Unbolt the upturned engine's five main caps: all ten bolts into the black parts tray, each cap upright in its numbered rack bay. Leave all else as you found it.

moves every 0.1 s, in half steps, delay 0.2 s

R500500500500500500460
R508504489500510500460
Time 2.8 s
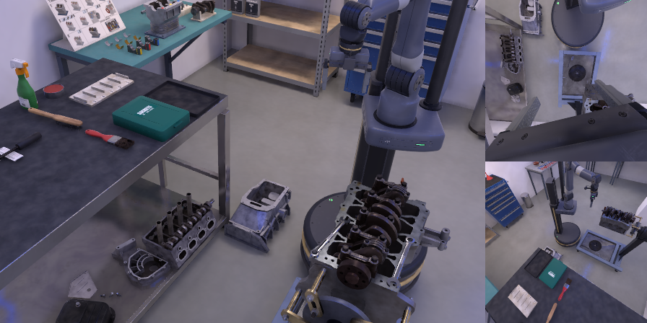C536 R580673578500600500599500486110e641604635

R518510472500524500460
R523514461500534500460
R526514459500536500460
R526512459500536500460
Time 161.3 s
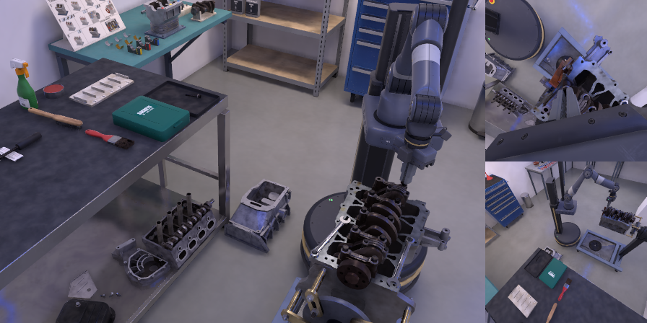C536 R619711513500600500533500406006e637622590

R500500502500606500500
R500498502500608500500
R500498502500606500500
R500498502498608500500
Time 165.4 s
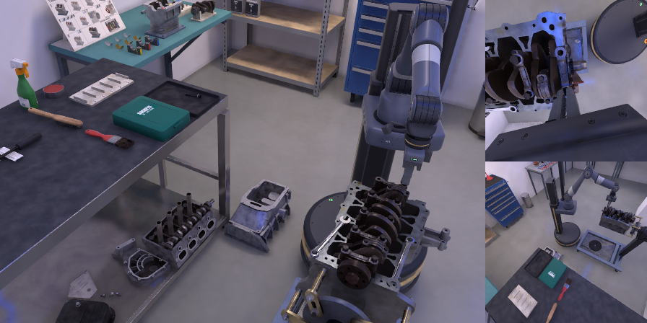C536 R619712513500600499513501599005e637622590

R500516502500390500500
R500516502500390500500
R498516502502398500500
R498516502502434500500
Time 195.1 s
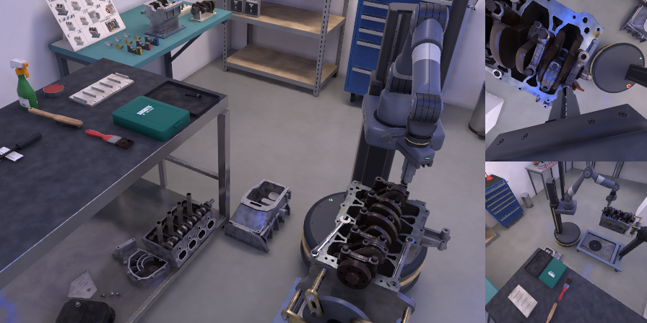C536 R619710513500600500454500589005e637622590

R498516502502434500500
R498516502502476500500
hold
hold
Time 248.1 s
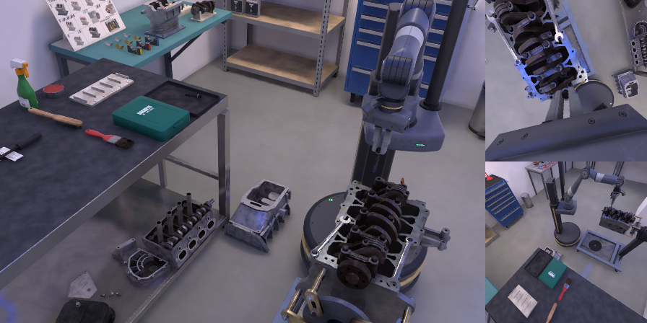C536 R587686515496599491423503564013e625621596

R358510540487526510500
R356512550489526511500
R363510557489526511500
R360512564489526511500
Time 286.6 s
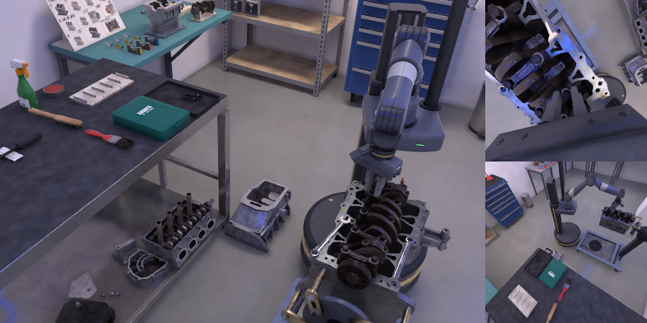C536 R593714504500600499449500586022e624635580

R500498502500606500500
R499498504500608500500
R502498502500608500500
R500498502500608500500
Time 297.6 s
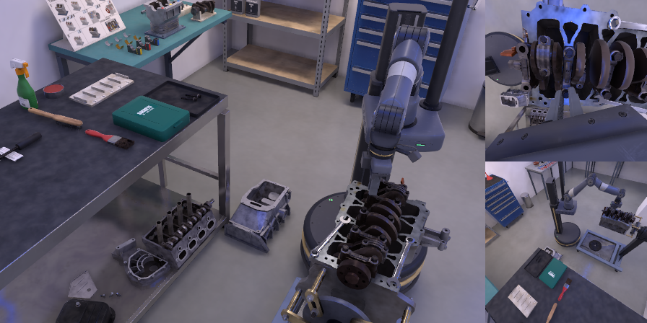C536 R593713504500600500509500400013e624635580

R499498504500394502500
R499498504500394502500
R499498504500394500500
R499496504500392500500
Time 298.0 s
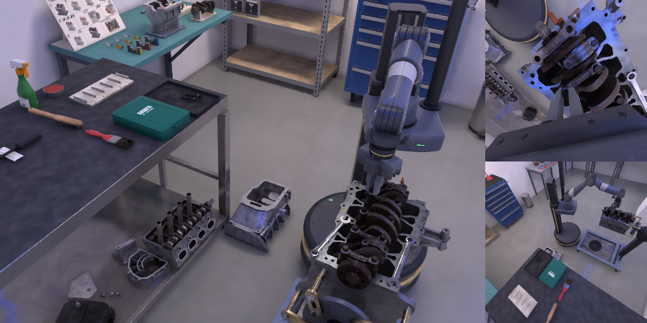C536 R593713504500600500578500438013e624635580

R499496504500392500500
R499498504500392500500
R499498504500392502500
R499498504500394502500
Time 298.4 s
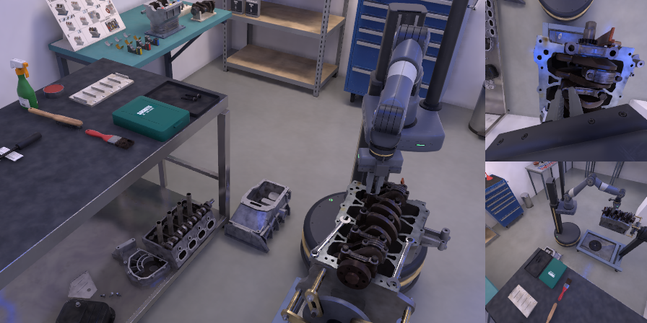C536 R593713504500600500599500513013e624635580

R499498504500394500500
R497498504502394500500
R497498504500390502500
R497498504500390502500
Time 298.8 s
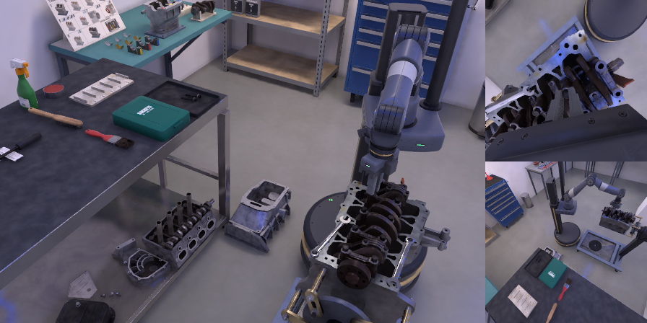C536 R594713504500600500551500586013e624635580

R497498504500394502500
R497498504500392502500
R497498504500392502500
R497498504500392502500
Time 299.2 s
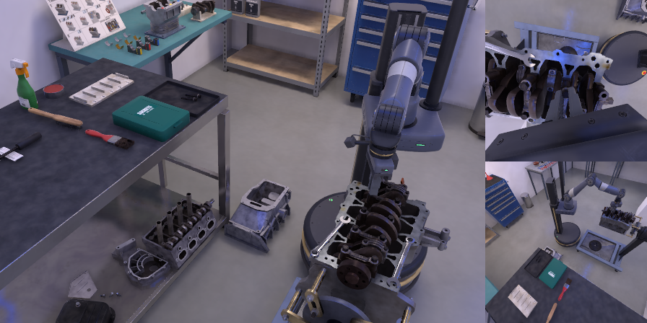C536 R593713504500600500473500596013e624635580

R497498504500400502500
R499498504500438502500
R499498504500478500500
R499498504500496500500
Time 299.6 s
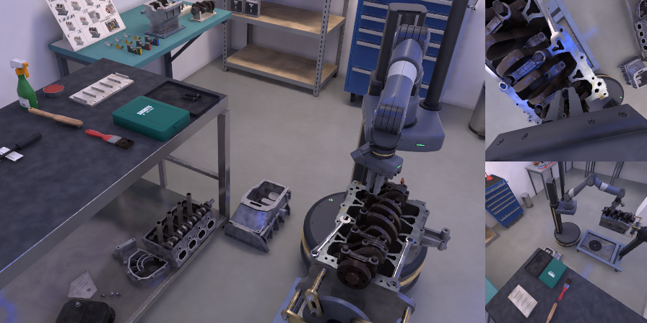C536 R593713504500600500421500561013e624635580

hold
hold
R499498504500502500514
R499498504500502500509
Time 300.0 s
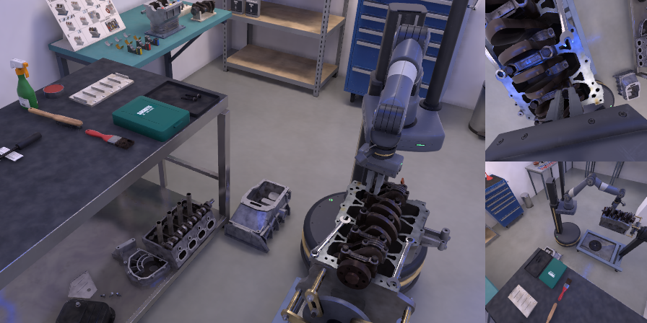C536 R593713504500600500418500557013e624635581

R500498502
hold
R500500500500508500500
R500500502500544500500
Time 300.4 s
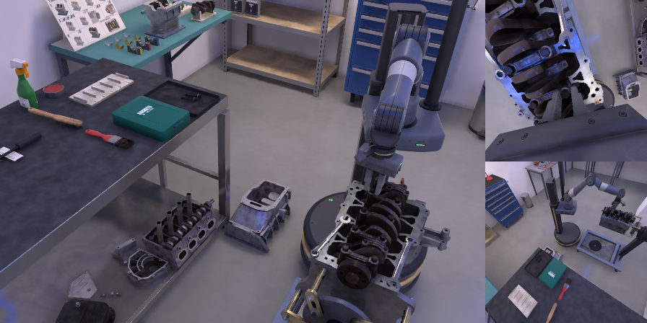C536 R593713504500600500418500557022e624635581

R500498502500584500500
R499498504500604500500
R499500504500608500500
R500500502500610500500
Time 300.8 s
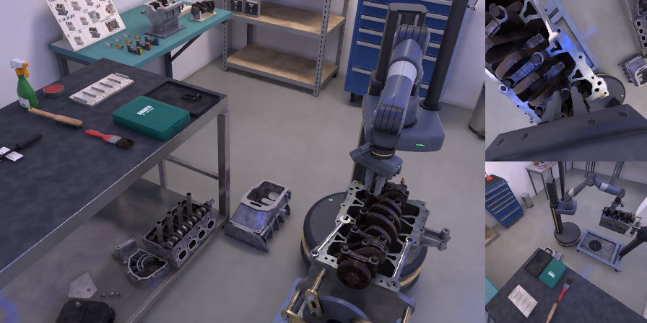C536 R593713504500600500449500586022e624635580

R500498502500608500500
R502496502500606500500
R502496502500606500500
R500498502500606500500
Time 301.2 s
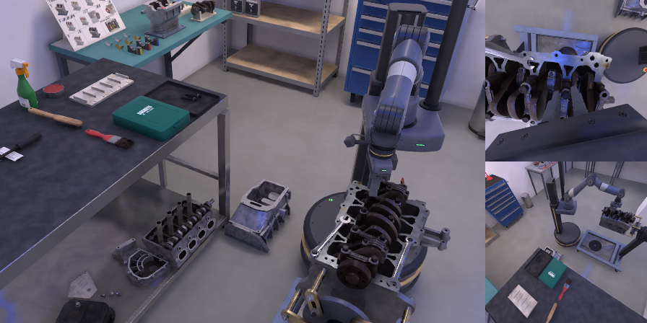C536 R593713504500600500527500596022e624635580

R500498502500608500500
R500498502500608500500
R500498502498608500500
R500500502498608500500
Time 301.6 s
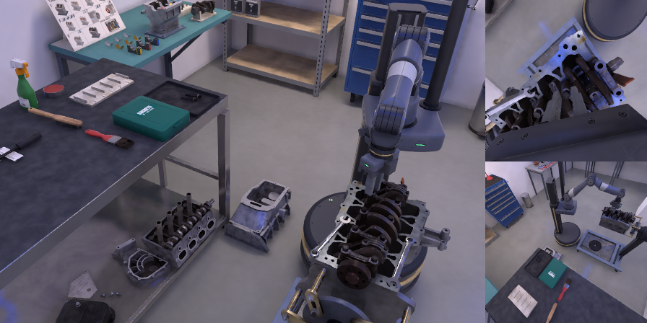C536 R593713504500600500588500547022e624635580

R500498502500608500500
R502498502500608500500
R502498502500606500500
R500498502498606500500
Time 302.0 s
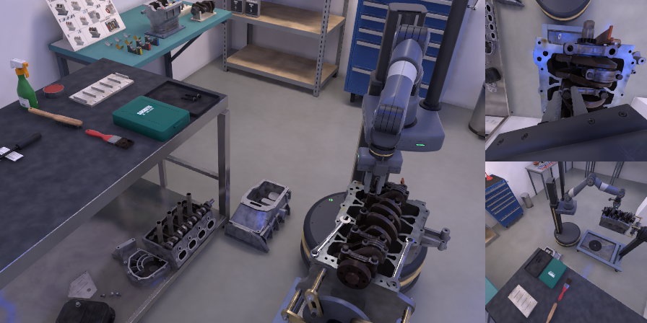C536 R593713504500600500591500459022e624635580

R500498502498606500500
R499498504500610498500
R499498504500610498500
R500500502500608500500
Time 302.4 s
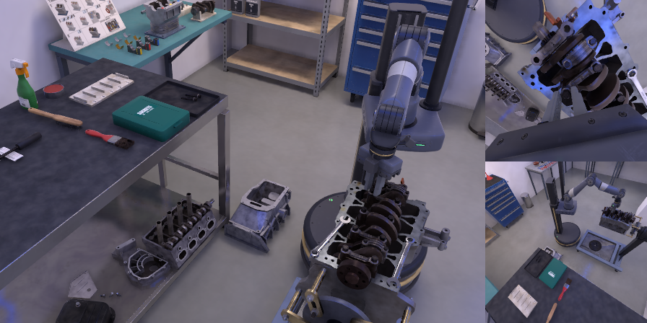C536 R593713504500600500534500406022e624635580

R502498502500608500500
R502498502500608500500
R500498502498608500500
R500498502498608500500
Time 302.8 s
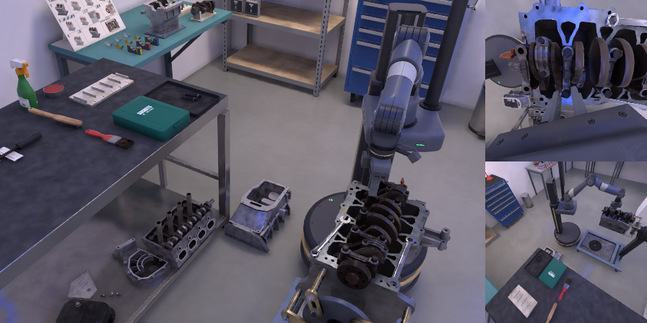C536 R593713504500600500466500406022e624635580

R500498502500600500500
R500498500500564500500
hold
hold
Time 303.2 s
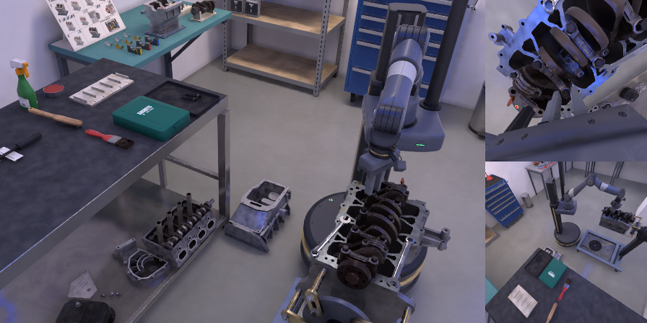C536 R593713504500600500410500457022e624635580

R499498504500500500478
hold
hold
hold
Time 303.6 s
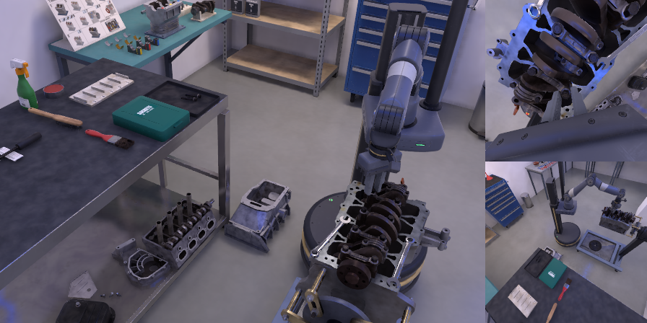C536 R593713504500600500409500458016e624635580

hold
hold
R500498502500454502500
R500498502500410502500
R500498502500392500500
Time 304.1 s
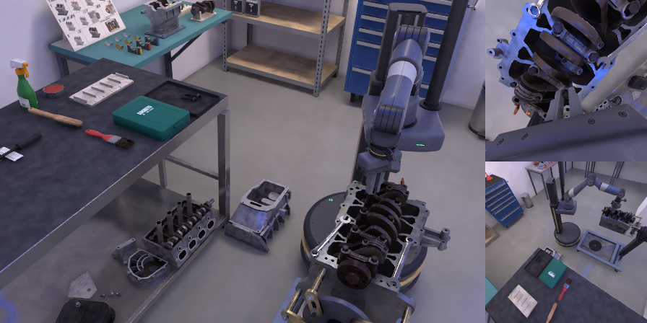C536 R593713504500600500415500447013e624635580

R500498502500392500500
R500498502500392500500
R500498502500392500500
R500498502500394500500
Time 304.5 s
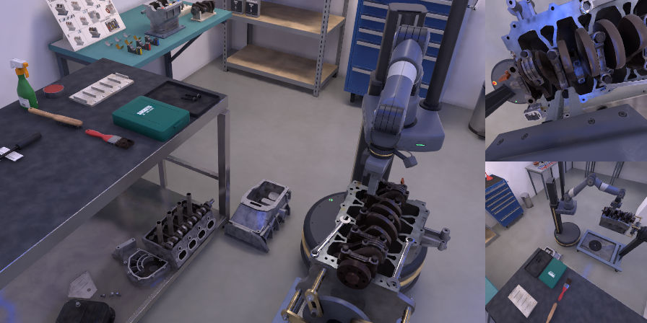C536 R593713504500600500480500402013e624635580

R500498502500392500500
R500498502500392500500
R500498502500392500500
R499498504500392500500
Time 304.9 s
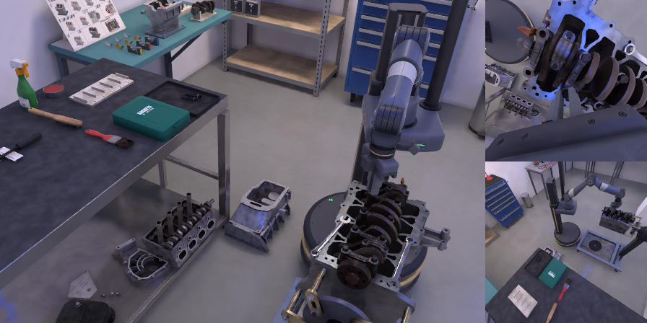C536 R593713504500600500547500412013e624635580

R499498504500394502500
R499498504500392502500
R499498504500392500500
R499498504500392500500
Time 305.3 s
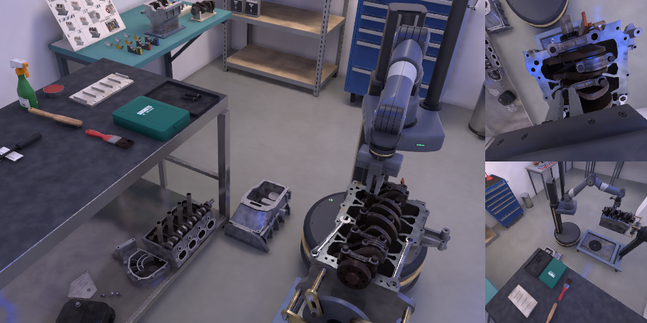C536 R593713504500600500599500483013e624635580

R499498504500392500500
R499498504500392500500
R499498504500392502500
R499498504500394502500
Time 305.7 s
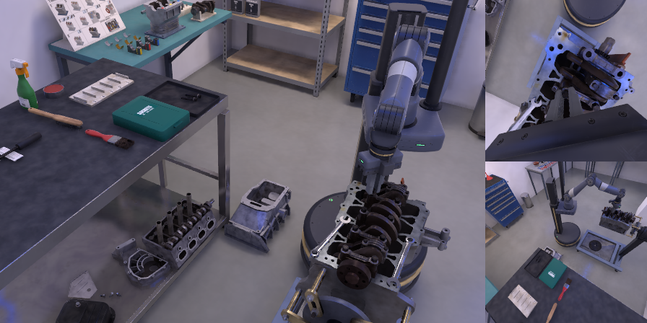C536 R594713504500600500586500551013e624635580

R500498502500392500500
R498496502500394500500
R497496504500390502500
R497498504500390502500
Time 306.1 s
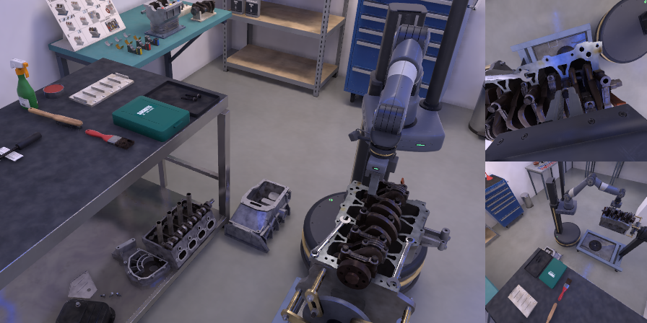C536 R594713504500600500523500597013e624635580

R497498504500392502500
R498498502500394500500
R498498502500402500500
R498498502500436502500
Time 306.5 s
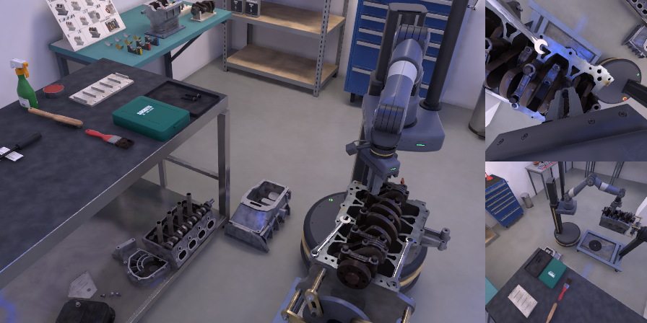C536 R593713504500600500446500584013e624635580

hold
hold
R498498502500500500500
hold
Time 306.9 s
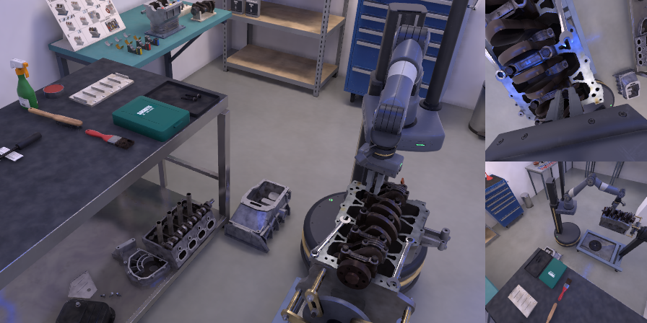C536 R593713504500600500418500557013e624635580

hold
R498498502500502502515
R498498502498502502509
hold
R500498502500500500500
